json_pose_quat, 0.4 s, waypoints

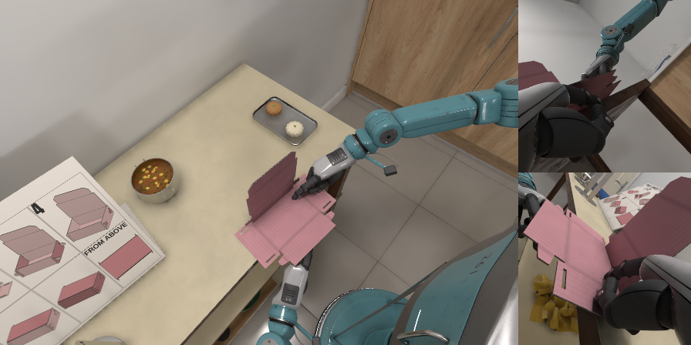R 456 -108 808, 14 26 -95, 44 85 30, 0, tips 32 78 95, 29 113 120, 5 40 64. L 377 42 742, 36 -70 -62, -28 55 -78, 0, tips 32 -78 94, 29 -110 121, 5 -40 64. Base. Camera 291 232 1511, 38 -34 -86, -74 -67 -5
{"right": {"position": [0.456, -0.108, 0.808], "rotation": [0.037, 0.234, 0.960, 0.146], "gripper": 0.000, "thumb": [0.032, 0.078, 0.095], "index": [0.029, 0.113, 0.120], "middle": [0.005, 0.040, 0.064]}, "left": {"position": [0.377, 0.042, 0.742], "rotation": [0.104, -0.211, 0.875, -0.423], "gripper": 0.000, "thumb": [0.032, -0.078, 0.094], "index": [0.029, -0.110, 0.121], "middle": [0.005, -0.040, 0.064]}, "base": [0.000, 0.000, 0.000]}

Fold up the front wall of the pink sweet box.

{"right": {"position": [0.455, -0.109, 0.798], "rotation": [0.033, 0.234, 0.963, 0.126], "thumb": [0.032, 0.078, 0.094], "index": [0.028, 0.099, 0.125]}, "left": {"position": [0.368, 0.050, 0.776], "rotation": [0.086, -0.183, 0.888, -0.413], "middle": [0.005, -0.040, 0.063]}}
